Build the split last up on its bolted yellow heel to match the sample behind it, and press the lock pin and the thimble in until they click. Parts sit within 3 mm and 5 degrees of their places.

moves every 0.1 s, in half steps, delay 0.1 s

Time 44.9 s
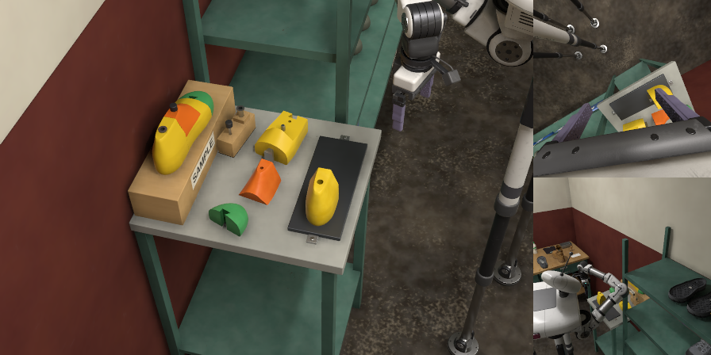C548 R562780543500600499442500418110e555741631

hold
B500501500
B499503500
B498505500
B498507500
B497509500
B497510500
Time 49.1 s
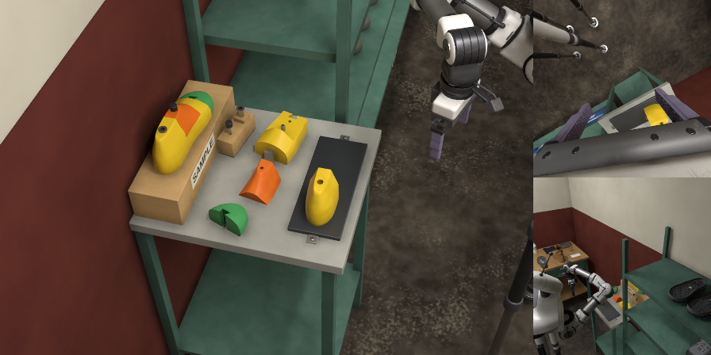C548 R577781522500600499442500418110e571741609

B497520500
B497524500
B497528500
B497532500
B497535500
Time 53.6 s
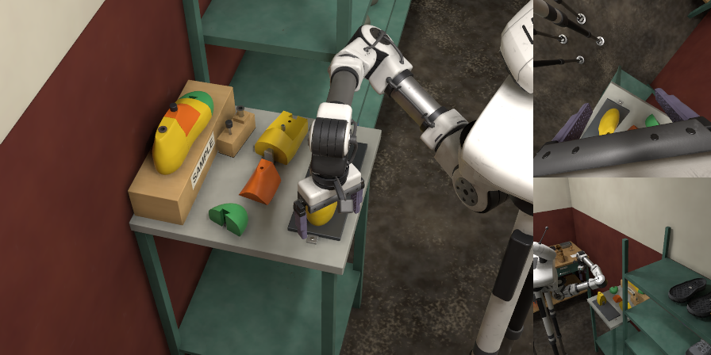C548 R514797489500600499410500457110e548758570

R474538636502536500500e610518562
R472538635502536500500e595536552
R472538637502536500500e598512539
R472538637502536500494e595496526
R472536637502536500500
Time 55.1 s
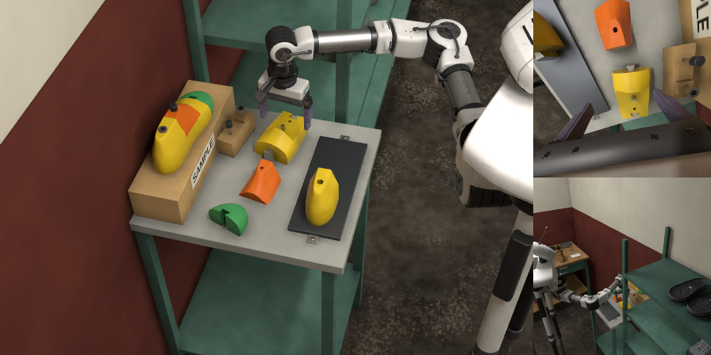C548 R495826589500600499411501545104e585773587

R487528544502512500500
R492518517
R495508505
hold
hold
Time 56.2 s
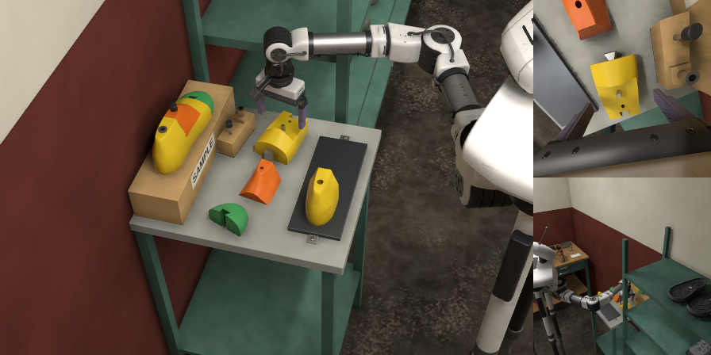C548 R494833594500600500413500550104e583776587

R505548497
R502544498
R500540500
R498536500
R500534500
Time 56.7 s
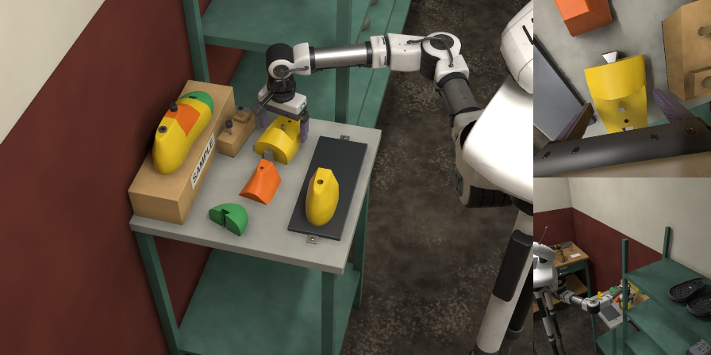C548 R495845594500600500413500550104e584782588

R500530500
R500524500500500502468
R500516500
R502508500500500500500
hold
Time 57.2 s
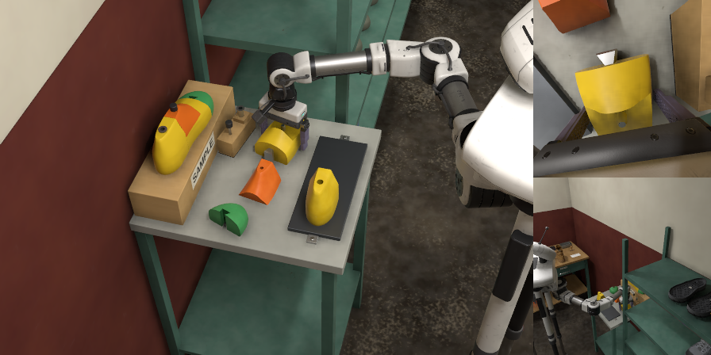C548 R495851594499600500413500550104e585785588

hold
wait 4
R500496500
R500488498500504500500
R506474493500518500500
R511462488500534500500
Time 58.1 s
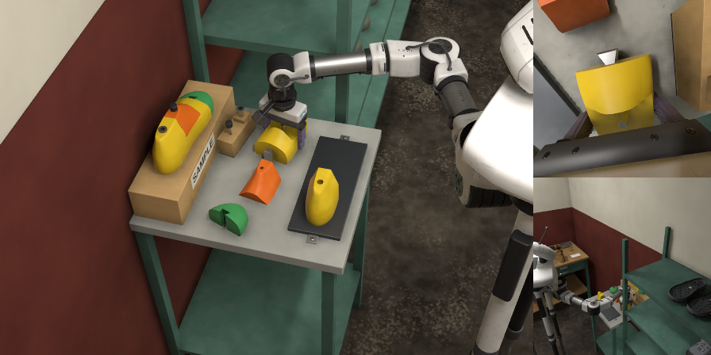C548 R495850593500600500414500551086e585784588

R517458477500560500500
R523464468500582502500
R528472463500596502500e528492502
R532476462498602500500e533490501
R530478461498604500500e529488500
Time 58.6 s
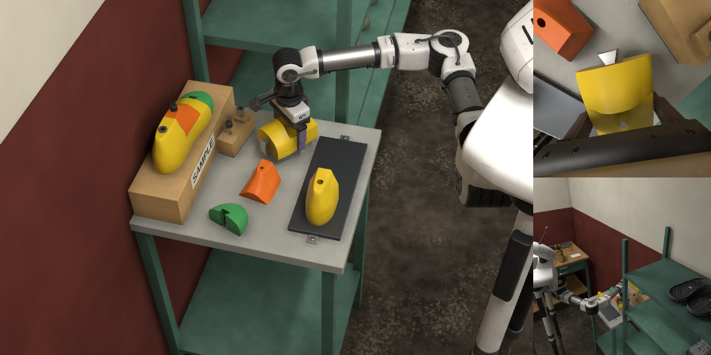C548 R500842588500600501453499588086e590780588

R530480461500606500500
R531476459500606500500
R531478459498606500500
R530478461498606500500
R530478461500606500500
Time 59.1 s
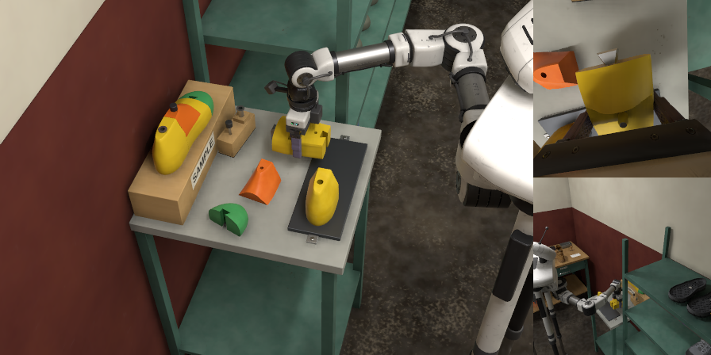C548 R507837578500600500541500591086e596776588

R532476462500606500500
R531476459500604500500e526476495
R530478461500604500500
R528482461500600500500
R525488468500586500500
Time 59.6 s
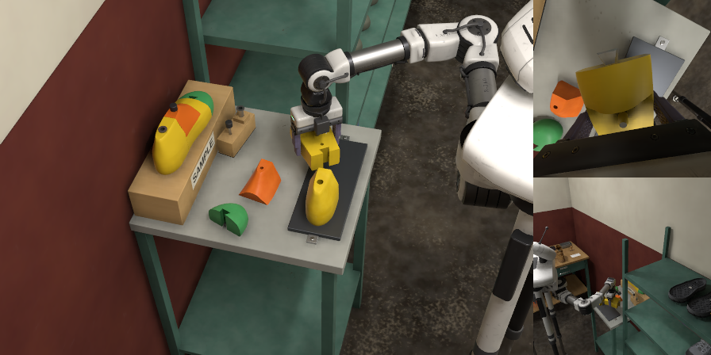C548 R515832568500600500597500523086e603770587

R519494475500568500500
R513502486500542500500
R506506493500520500500
R502504498
hold
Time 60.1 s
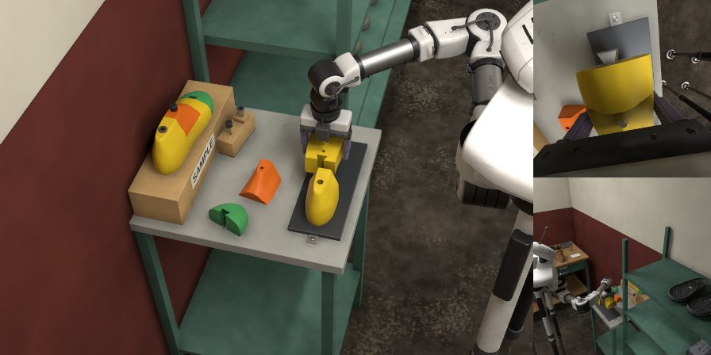C548 R519831563500600500596500472086e606765585

hold
hold
R500498500
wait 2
R500498498
R503498496500502500500
R504498491
R507500485
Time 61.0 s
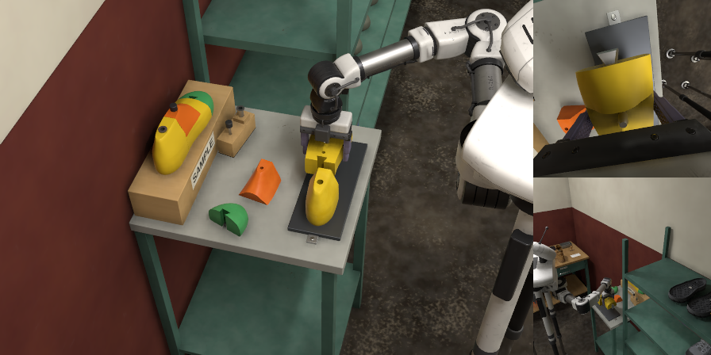C548 R519832562500600500596500472086e606766585

R508502479500500498500
R508506479
R508510483
R504516489498500500500
R503522495
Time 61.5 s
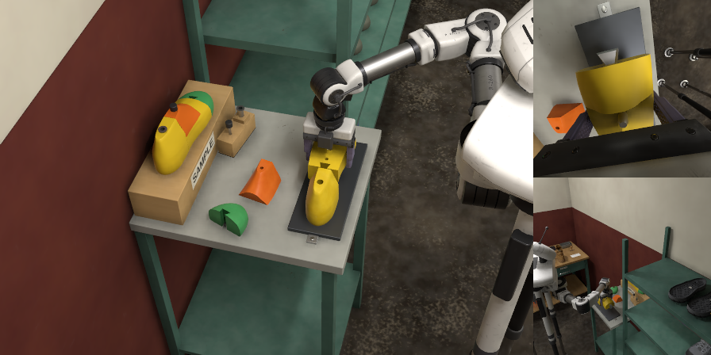C548 R521833558501600500596499471086e606765585

R500528498
R500532500
R500536500e497526505
R500536500e497528505
R500532500e497520504
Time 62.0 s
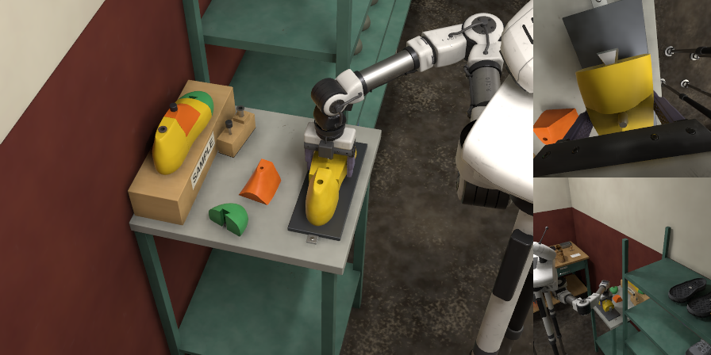C548 R521841557501600499596499471086e605770586

R500522500
R500514500
R500506500
R502502500
hold
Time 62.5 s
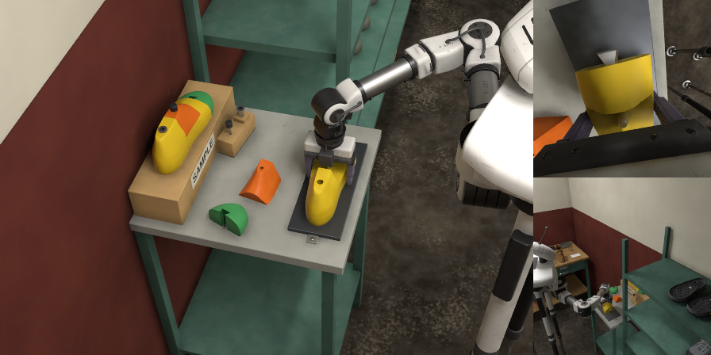C548 R521847557501600499596499471086e605773587

hold
R500498500
hold
R500498500500500500500
hold
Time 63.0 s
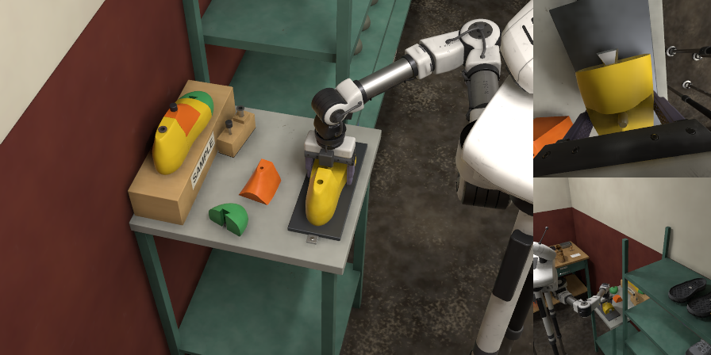C548 R521847557501600499596499471086e605773587

R500500500500500500516
hold
hold
hold
hold
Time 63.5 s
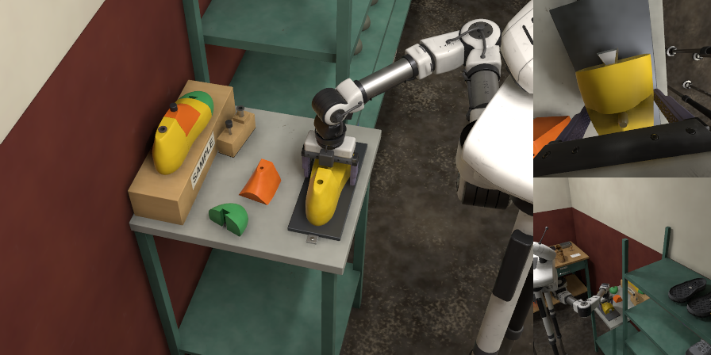C548 R521847557500600499596499471102e605773587

hold
R500498500
R500494500
R500482500
R500462500
R496442499
R484426501500502500500
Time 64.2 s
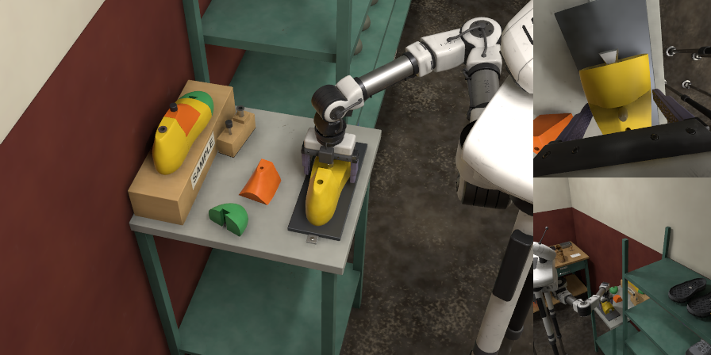C548 R521843557500600499596499471102e605771587

R462428504500506500500
R429442510500510500500
R401466514502512500488
R380490518502514500500
R377510520502516502500
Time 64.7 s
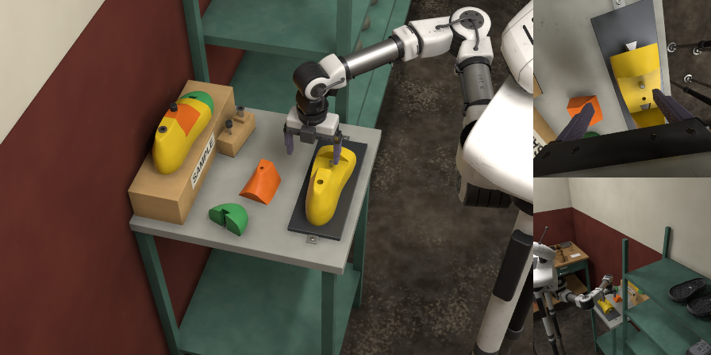C548 R509828559500600499594499466102e594764586

R388526518502514502500e401528494
R411532514502512502500e422528492
R443532511502508502500
R470526506
R489516504
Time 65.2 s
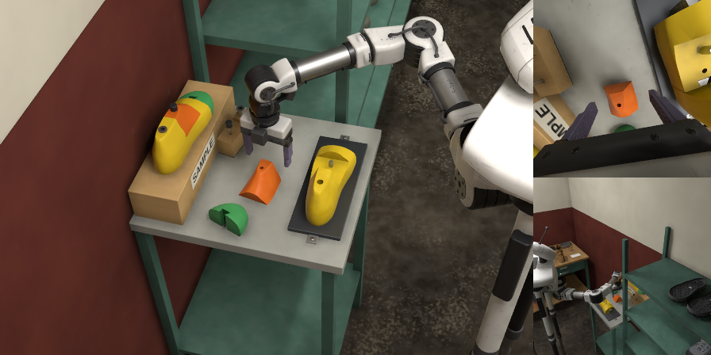C548 R484834563500600500590500455090e571768584

hold
hold
hold
hold
R500504500
R500506500
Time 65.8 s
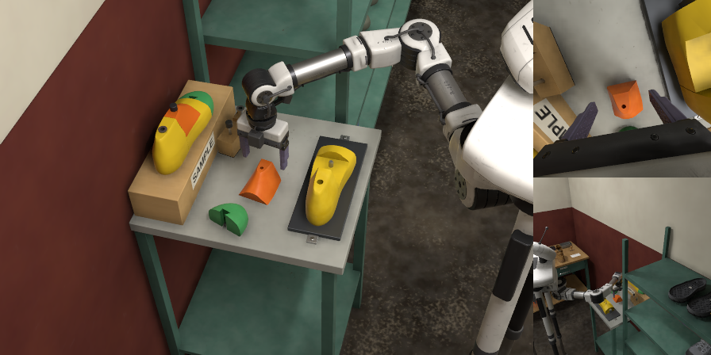C548 R483836563500600500590500455090e570769584

R500516500498500500500
R502524500
R502534500
R500536500
R500536500
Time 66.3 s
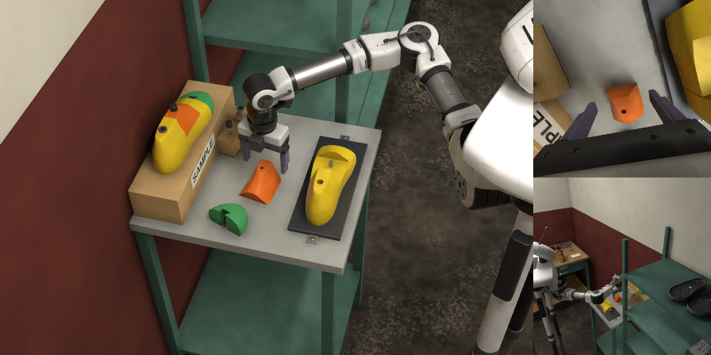C548 R483840563500600499590500455090e570771584

R500534502
R500532500
R500530500
R500526500
R500520500500502500469
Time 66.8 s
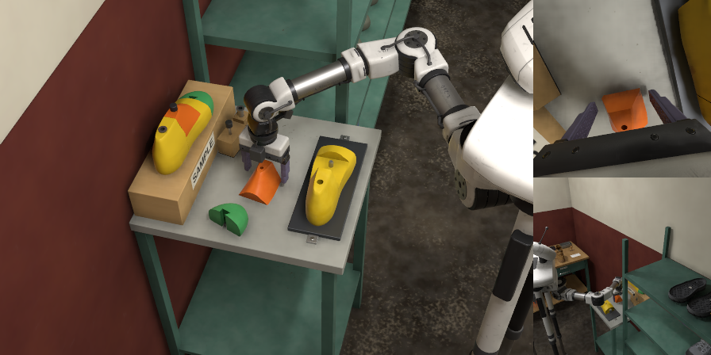C548 R483850563500600499590500455090e569776584

R500512500
R500506500
hold
hold
hold
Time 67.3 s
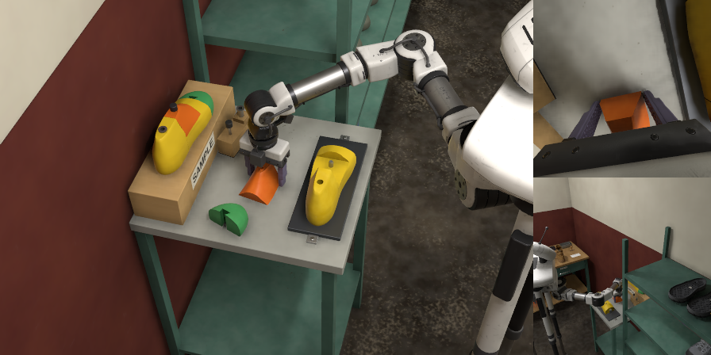C548 R483852563500600499589500455072e569777584

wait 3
R500496500500498500500
R502486500500496500500
R505466497500484500500
R511444494500468500500
R518424491500444500500
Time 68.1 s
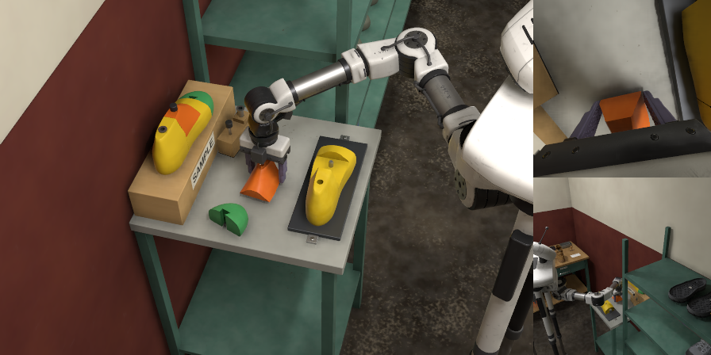C548 R484848563500600499592500461071e570775584

R527414489500422500500
R531414486498408500500
R534418485498400498500e530478502
R534428485500398498500
R534436485500398500500
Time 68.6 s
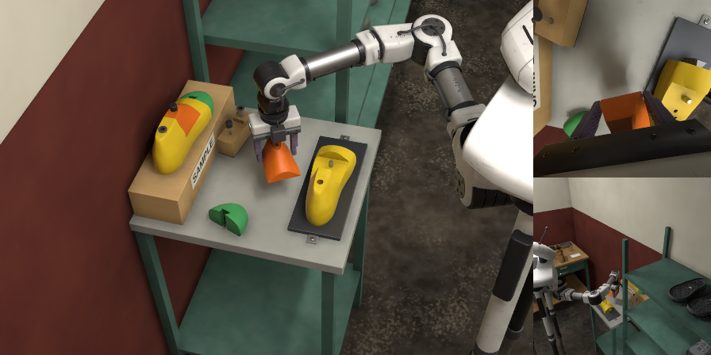C548 R491827560500600499595500533071e577767585

R536446485500398500500
R536454485498396500500
R534464485498396498500
R534472485498396498500
R534482485500398500500
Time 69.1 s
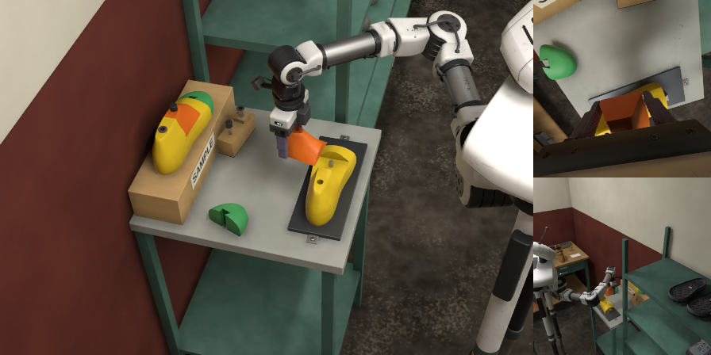C548 R500815556500600499534501594071e583766585

R535490487500398500500
R535498487498398500500e526500501
R535506487498398498500e528500502
R536514485500398498500
R534522485498398500500
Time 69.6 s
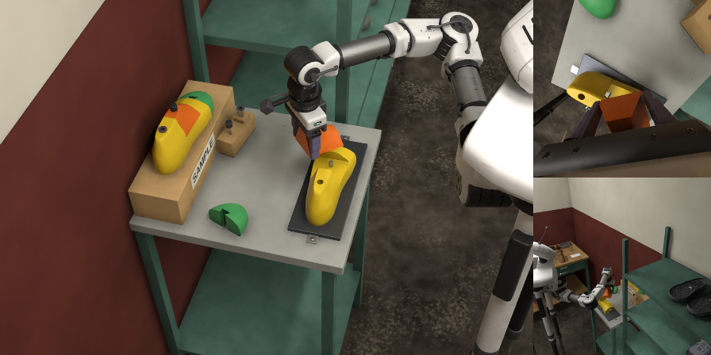C548 R509815553501600500441501580071e591769587

R531530488498406500500
R529536490498418498500
R520536492500442498500
R511534494500464500500
R504526499500484500500
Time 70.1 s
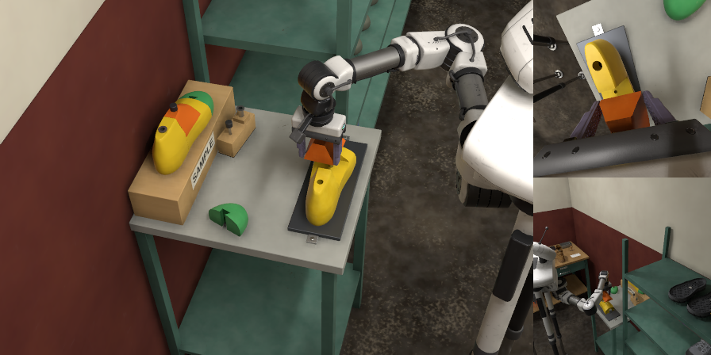C548 R515822550501600499406501533071e594777588

R502516498
R500508500
hold
hold
hold
hold
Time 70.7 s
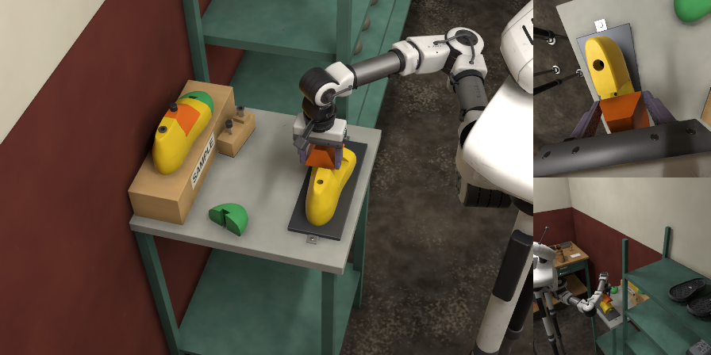C548 R515825550501600499404501529071e595779588

R500500498
R503500496
R506502491
R509502488502500502500
R510506484
R510510484
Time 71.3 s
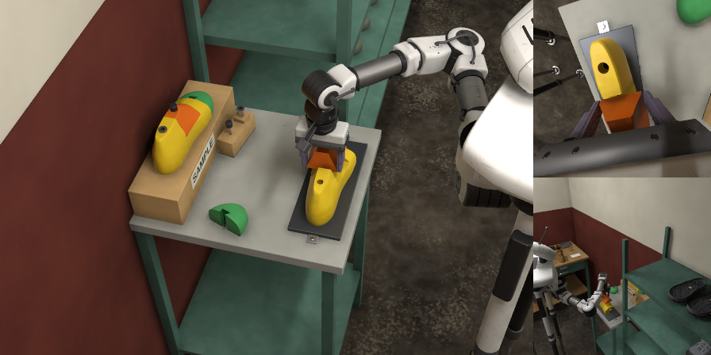C548 R517826548500600500404500529071e596779588

R507516487500502500500
R504520493
R503524496
R500526498
R500524500
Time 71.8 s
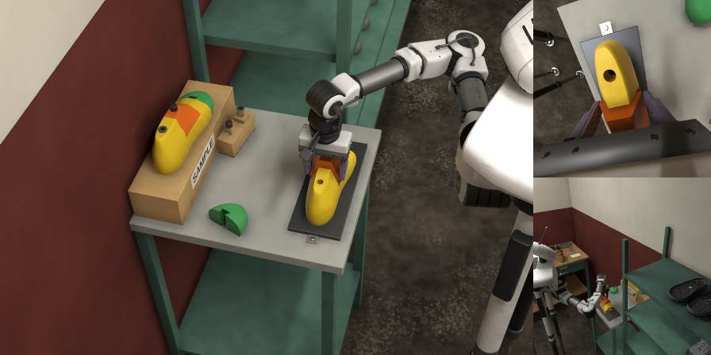C548 R518831546500600500405500530071e596781588

R500522500
R500518500
R500514500500498500500
R500508500
R500504500
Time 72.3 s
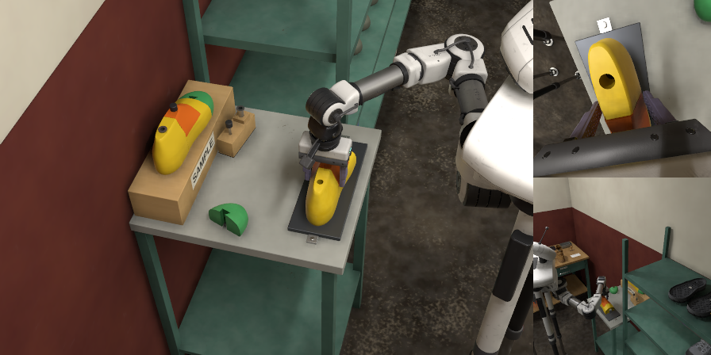C548 R518836546500600500404500529071e597784588

hold
hold
R500502500500500500516
hold
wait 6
R500496500
